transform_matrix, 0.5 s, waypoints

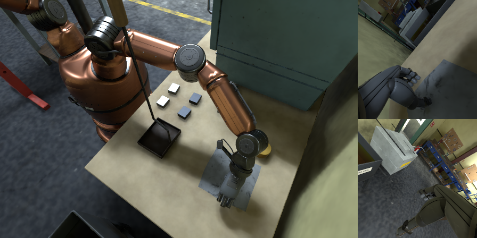R 594 20 298, 0 0 -100, 100 0 0, 81, tips 13 -10 103, 18 89 104, 3 90 105, -11 90 102. L 199 756 25, 0 0 -100, -100 -8 0, 47, tips 12 -10 104, 18 -69 105, 3 -69 105, -10 -70 102. Camera 381 750 717, -42 -35 -84, -55 83 -7
right matrix: 0.001 1.000 0.001 0.594 1.000 -0.001 0.000 0.020 0.000 0.001 -1.000 0.298; gripper: 0.081; thumb: 0.013 -0.010 0.103; index: 0.018 0.089 0.104; middle: 0.003 0.090 0.105; ring: -0.011 0.090 0.102
left matrix: 0.082 -0.997 0.000 0.199 -0.997 -0.082 0.003 0.756 -0.003 -0.001 -1.000 0.025; gripper: 0.047; thumb: 0.012 -0.010 0.104; index: 0.018 -0.069 0.105; middle: 0.003 -0.069 0.105; ring: -0.010 -0.070 0.102

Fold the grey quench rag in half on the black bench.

left matrix: 0.081 -0.997 0.000 0.201 -0.997 -0.081 0.004 0.757 -0.004 0.000 -1.000 0.010; index: 0.018 -0.070 0.105; middle: 0.003 -0.070 0.105
